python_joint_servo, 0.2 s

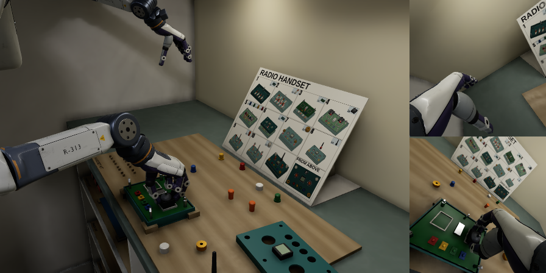R joints -32 32 0 125 8 -56 31, 348 -312 56, 0 0 -100, 99 -12 0, 27, tips 16 23 124, 24 64 126, 7 66 125, -10 42 56, -22 42 51. L joints 93 37 -107 90 -122 56 -113, 664 167 268, 0 0 -100, -100 1 0, 96, tips 15 12 123, 21 -106 124, 4 -106 125, -13 -106 122, -28 -104 102. Torso joints 892. Base. Camera 21 -934 509, 53 75 -39, 82 -58 0
right.servo_j([-0.554, 0.551, -0.008, 2.177, 0.144, -0.970, 0.533])
right.gripper.move(0.027)
right.move_thumb(0.016, 0.023, 0.124)
right.move_index(0.024, 0.064, 0.126)
right.move_middle(0.007, 0.066, 0.125)
right.move_ring(-0.010, 0.042, 0.056)
right.move_little(-0.022, 0.042, 0.051)
left.servo_j([1.631, 0.646, -1.866, 1.567, -2.132, 0.969, -1.978])
left.gripper.move(0.096)
left.move_thumb(0.015, 0.012, 0.123)
left.move_index(0.021, -0.106, 0.124)
left.move_middle(0.004, -0.106, 0.125)
left.move_ring(-0.013, -0.106, 0.122)
left.move_little(-0.028, -0.104, 0.102)
torso.move(0.892)
base.move(0.000, 0.000, 0.000)

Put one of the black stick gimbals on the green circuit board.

right.servo_j([-0.550, 0.552, -0.008, 2.167, 0.147, -0.963, 0.531])
right.gripper.move(0.012)
right.move_thumb(0.018, 0.039, 0.120)
right.move_index(0.023, 0.056, 0.124)
right.move_middle(0.006, 0.059, 0.123)
right.move_ring(-0.010, 0.042, 0.057)
